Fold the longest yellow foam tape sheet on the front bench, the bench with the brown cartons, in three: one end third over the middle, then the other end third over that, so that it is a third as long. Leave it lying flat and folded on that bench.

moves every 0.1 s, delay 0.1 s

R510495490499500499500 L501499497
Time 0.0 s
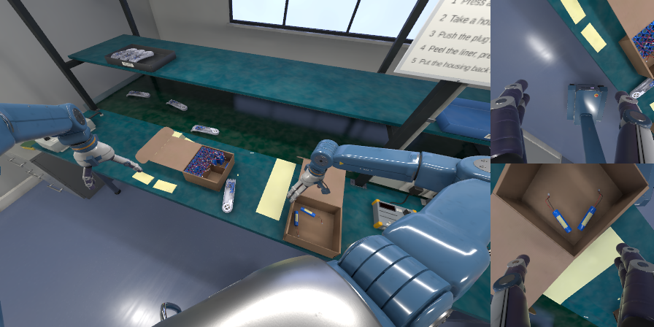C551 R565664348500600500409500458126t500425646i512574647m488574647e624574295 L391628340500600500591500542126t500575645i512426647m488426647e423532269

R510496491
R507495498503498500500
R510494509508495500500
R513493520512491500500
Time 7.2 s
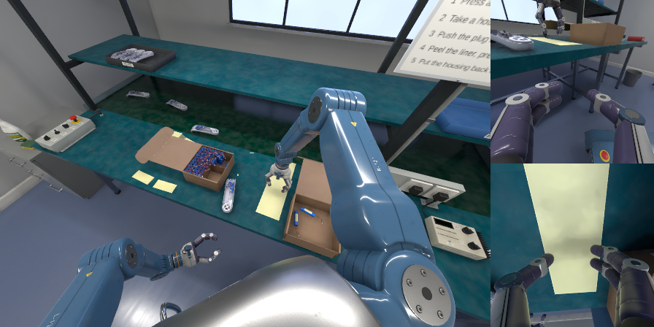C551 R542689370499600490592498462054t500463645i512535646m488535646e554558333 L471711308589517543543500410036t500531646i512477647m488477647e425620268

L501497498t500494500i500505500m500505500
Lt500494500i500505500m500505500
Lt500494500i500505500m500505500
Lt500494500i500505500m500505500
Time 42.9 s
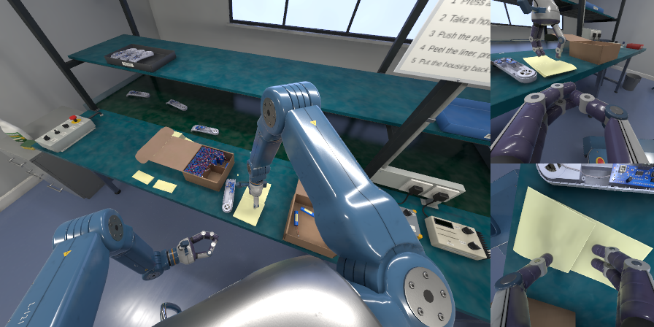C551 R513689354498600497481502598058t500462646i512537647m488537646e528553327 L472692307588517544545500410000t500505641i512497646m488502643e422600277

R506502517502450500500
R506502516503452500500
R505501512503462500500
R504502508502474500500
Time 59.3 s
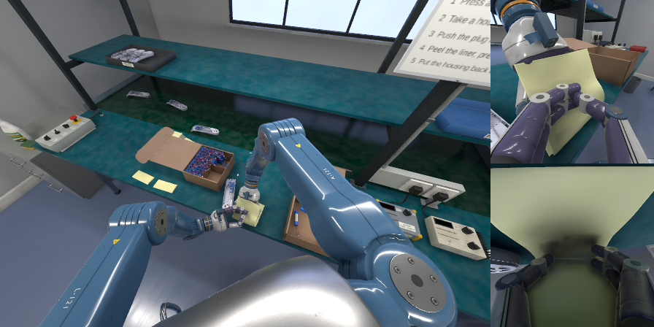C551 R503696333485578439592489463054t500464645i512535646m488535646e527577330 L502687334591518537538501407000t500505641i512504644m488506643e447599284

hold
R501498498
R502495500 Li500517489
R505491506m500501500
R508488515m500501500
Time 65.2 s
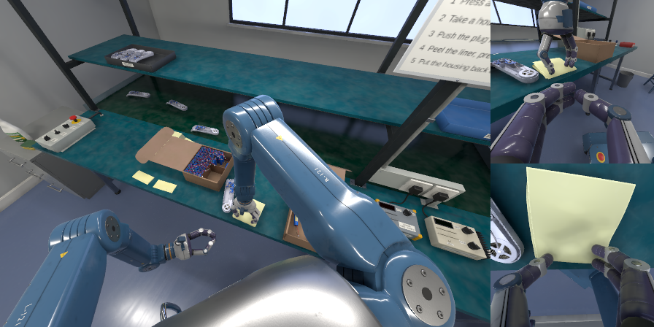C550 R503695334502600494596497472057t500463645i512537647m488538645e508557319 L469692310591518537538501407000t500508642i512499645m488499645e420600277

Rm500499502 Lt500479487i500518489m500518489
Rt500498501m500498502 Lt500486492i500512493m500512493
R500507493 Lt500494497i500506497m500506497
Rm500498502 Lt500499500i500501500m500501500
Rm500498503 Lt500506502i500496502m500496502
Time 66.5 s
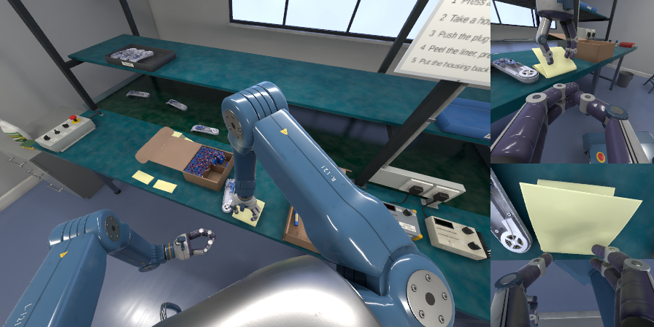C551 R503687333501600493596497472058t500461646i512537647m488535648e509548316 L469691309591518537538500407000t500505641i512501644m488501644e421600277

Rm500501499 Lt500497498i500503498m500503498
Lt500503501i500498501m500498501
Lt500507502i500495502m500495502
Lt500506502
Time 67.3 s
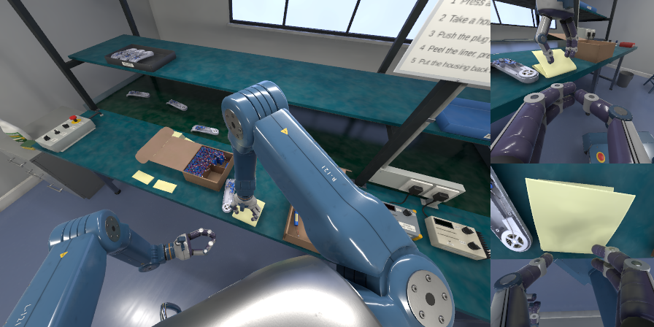C551 R503687333501600492596497472058t500462646i512537647m488537647e509548315 L469692309591518537538500407000t500512643i512497646m488497646e421600277

Lt500480488i500516490m500516490
Lt500488494i500510495m500510495
R500497496 Lt500496498i500505498m500504498
R502491502500498501500 Lt500502501i500500501m500500501
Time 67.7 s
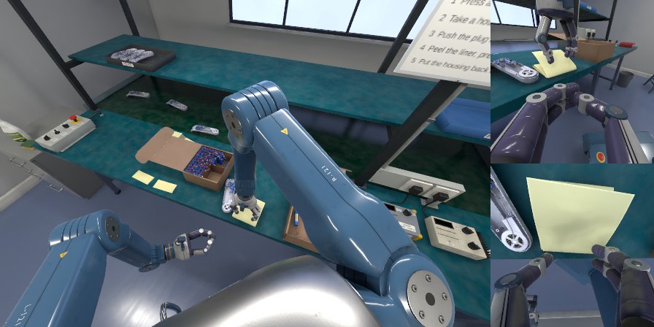C551 R503686333501600492596497472058t500462646i512537647m488537647e509548316 L469692309591518537538500407000t500505641i512501644m488501644e421600277

R505486508501497501500 L505499500t500504501i500498501m500498501
R508488514501498501500 L517499503500498501500t500508502i500491502m500491502
R510492518502499500500 L529498506499497503500t500515503i500481502m500481502
R508500516502500500500 L534498508498496503500t500518503i500482501m500478502
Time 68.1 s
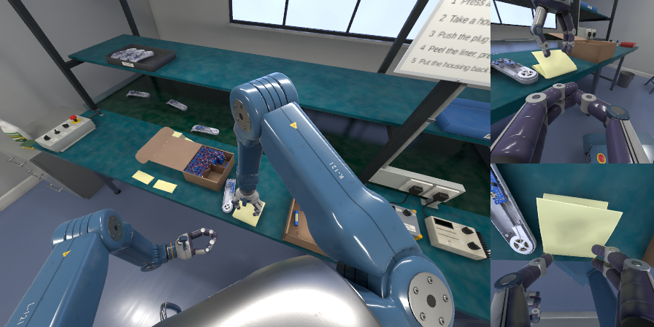C551 R505682338501600493597498474058t500462646i512537647m488537647e514545318 L472692310590518538539501408000t500508642i512499645m488499645e423599278

R506507511502500500500 L534499508499496503500t500513502i500482501m500482501
R504512507503499500500 L534499508499496503500
R502516504 L533498508499496503500
R502517503502500500500 L533498508499496503500
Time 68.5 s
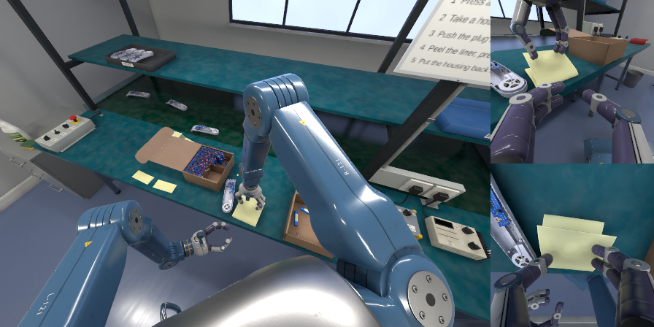C551 R508685344501600497597498475058t500462646i512537647m488537647e518547321 L486692314587524543544500410030t500525645i512479647m488478647e435596282

R503517502 L531500508499497503500t500499501
R502515502502500500500 L524503509i500500499m500501500
R501513501 L516504510500499500500i500501499
R500510500 L510504507t500499500
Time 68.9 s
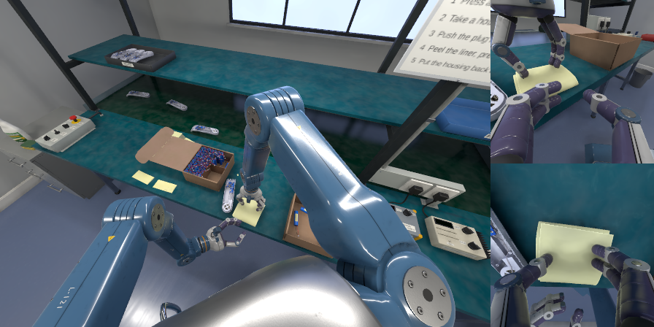C551 R509693346501600499597499475058t500462646i512537647m488537647e518556324 L499693320584528546548501412031t500525646i512476647m488476647e447596284

R501508499 L506503505
R501504499 L504501503
R501502499 L503500500
R500502499
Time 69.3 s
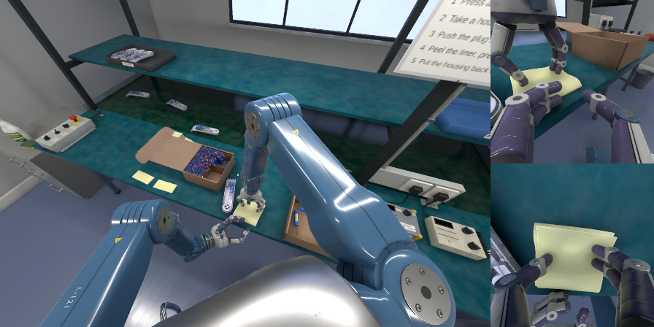C551 R509696347501600499597498475058t500462646i512537646m488537646e519558325 L502695323584527546548501412030t500524646i512477646m488477647e448598284

L501499499
hold
hold
L502499501
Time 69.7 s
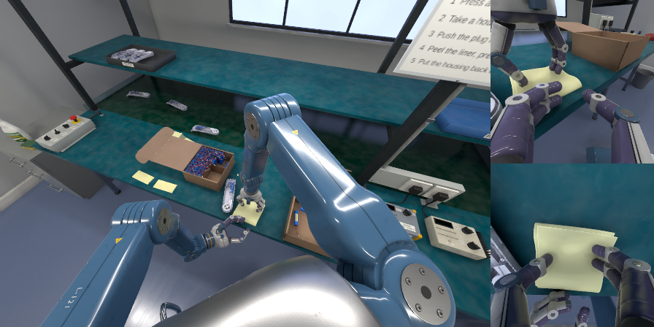C550 R509696347502600499597498475058t500462645i512537646m488537646e519558325 L502695323584527547548501412030t500524646i512477646m488477647e448598284

L503499502
R500502498
R500502496t500499500
R499502495
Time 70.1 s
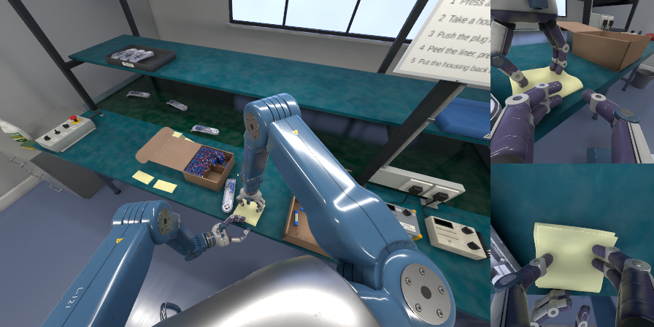C550 R509696347501600500597499475058t500462645i512537646m488538646e518558325 L502695324584528547548501412030t500524646i512477646m488477647e449598284

R499502493m500499501
R499502492 L501498499
R498502492i500499501 Lm500499500
R499502493
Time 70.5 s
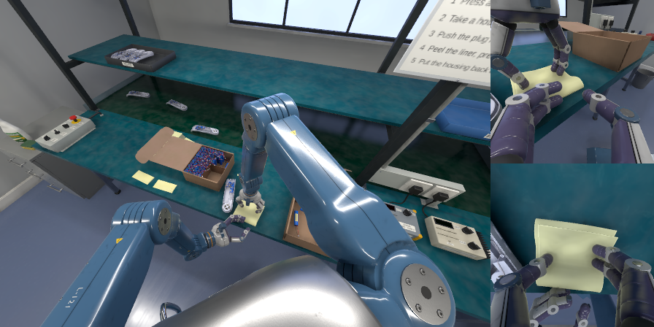C551 R508696345502600500597498475058t500462645i512538647m488538647e517558324 L502695324584528547548501412030t500524646i512477646m488478647e449598284

R500502494m500498500
R500502495
Lm500498500
hold
Ri500498500
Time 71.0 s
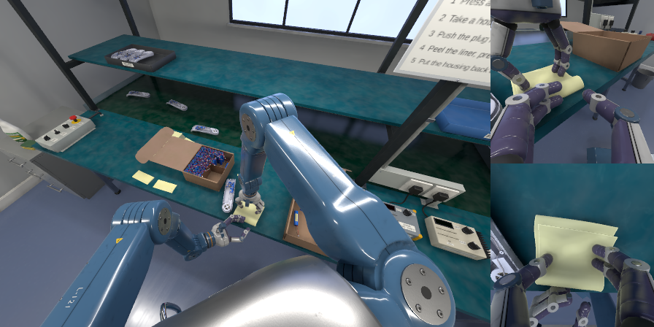C551 R508696344502600500597498475058t500462645i512537647m488537647e516557323 L502695324584528547548501412030t500524646i512477646m488478646e449598284

hold
Lm500497501
L502498498
Rm500498500
L502498499
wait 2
R500502495 Lm500497501
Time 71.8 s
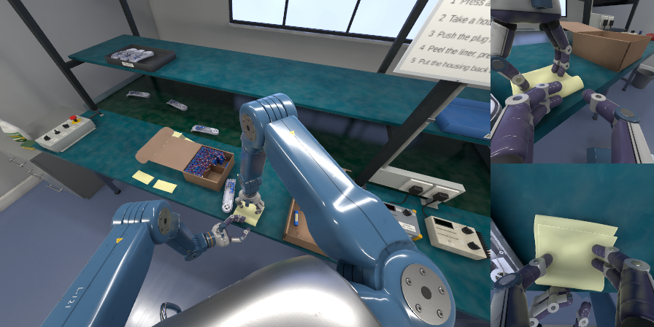C551 R508696344502600500597498475058t500462645i512537647m488537647e516557323 L502695324584528547548501412030t500524646i512477646m488477646e449598284

R499502494
R499502494
Ri500498500
R501499497i500498499
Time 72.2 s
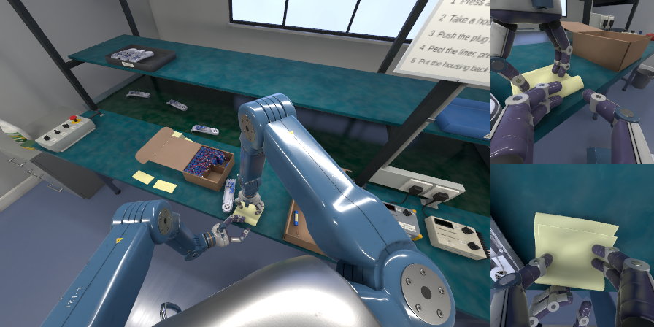C551 R507696344502600500597498475058t500462645i512537647m488537647e515557323 L502695324584528547548501412030t500524646i512477646m488477646e449598284

R501495499
R502490501
R502486502499500501500i500501501
R502481502498500501500t500500501i500502501
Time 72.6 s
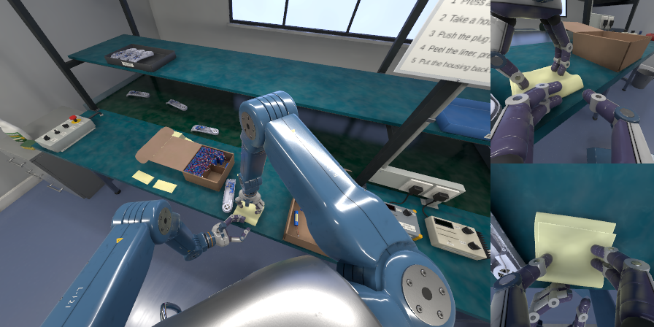C551 R508693344501600499597499475057t500461645i512535646m488536647e517554323 L502695324584528547548501412030t500524646i512477646m488477647e449598284

R501478501m500501500
R501477501498500500500t500501500 Lm500501500
R501479500
R501488499
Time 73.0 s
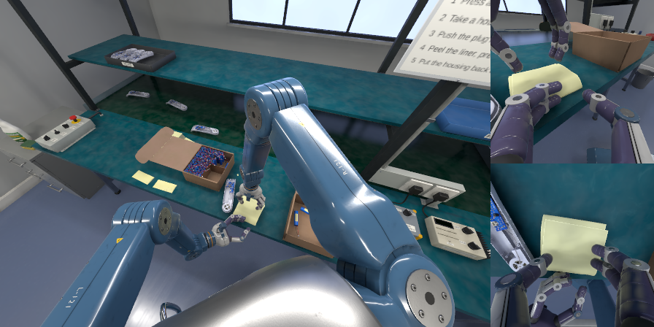C551 R509684346501600497597498475058t500462646i512537647m488536647e520546321 L502695324584527547548501412031t500524646i512477646m488475647e449598284

R500496499 Lm500501500
hold
hold
R502494500499500501500t500494500i500506500m500506500 L496494492
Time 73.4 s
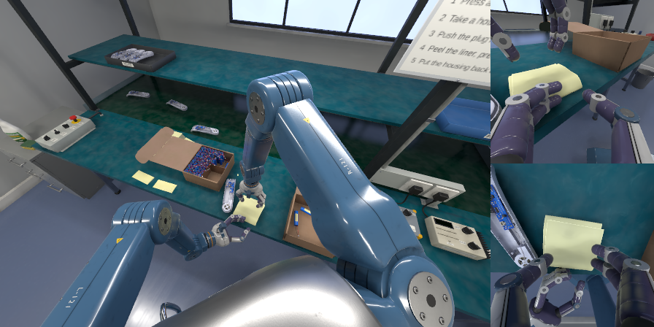C551 R509682346501600496597498475057t500462646i512537647m488536647e520545321 L502695324584528547548501412030t500524646i512477646m488476647e449598284

R504488502t500482500i500517500m500518500 L491491486t500506500i500494501m500495500
R507480504498500501500t500479500i500521500m500521500 L488491486t500518500i500482501m500483500
R509474506 L486493488t500519500i500481501m500481500
R510470509497500500500 L479492486i500485500
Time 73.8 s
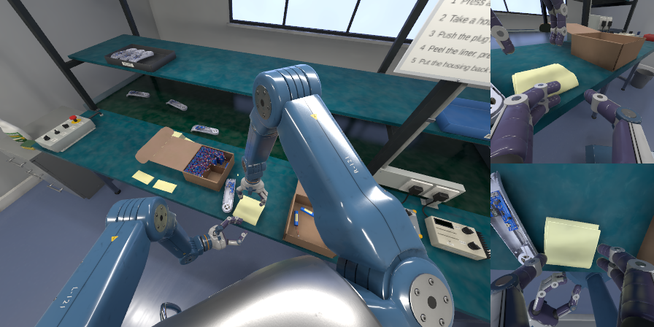C551 R511676348500600494597499475090t500446646i512553647m488553647e526539321 L498692319584528547548501412048t500534646i512468647m488468647e445594285

R511470509497500500500i500503499 L472490482i500493499
R511469509497500500500 L468489480m500497499
R511469508497501500500 L469490479
R512468509497501500500 L468490479
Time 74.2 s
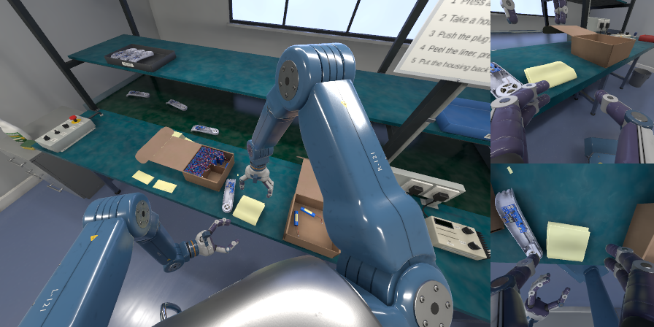C551 R514665351499600490597498475100t500441646i512558647m488558647e533533320 L487689313584528547548501413069t500543646i512458647m488457647e437591284

R512471509497500500500 L469490480
R509478506 L476492485
R506485504499500500500 L484495489
R504492501 L492497493
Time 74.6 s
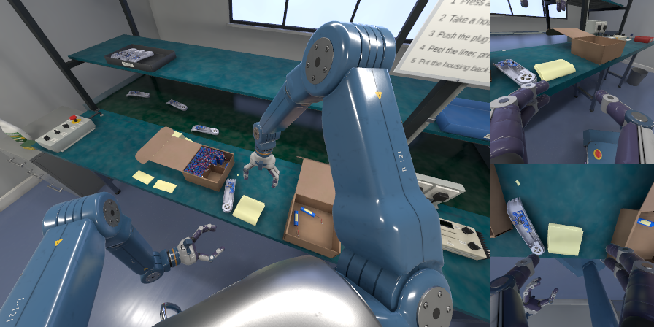C551 R518652356498599487597498475100t500441646i512558646m488558647e543526318 L473685305584527547548501413069t500544646i512457646m488457646e422588280

hold
hold
R502500499
hold
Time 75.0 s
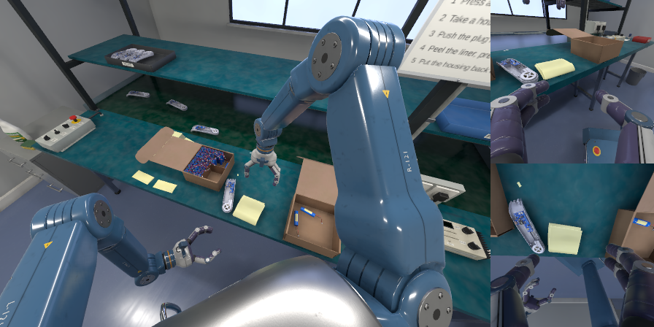C551 R519651356498599486597498475100t500441646i512558646m488558647e544526318 L472685304584527547548501412069t500544646i512457646m488457646e421587280

hold
hold
hold
hold
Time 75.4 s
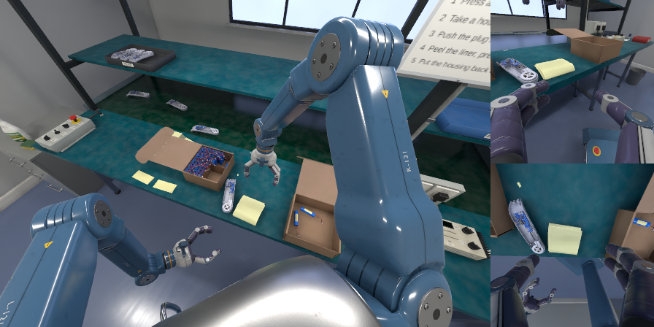C551 R519651356498599486597498475100t500441646i512558646m488558647e544526318 L472685304584527546548501412069t500544646i512457646m488457646e421587280

hold
hold
hold
hold
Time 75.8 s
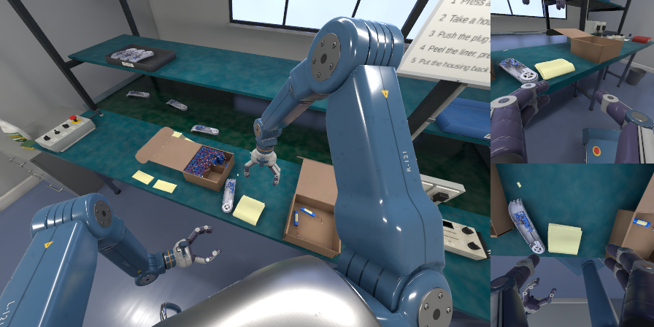C551 R519651356498599486597498475100t500441646i512558646m488558647e543526318 L472685304584527546548501412069t500544646i512457646m488457646e421587280

done
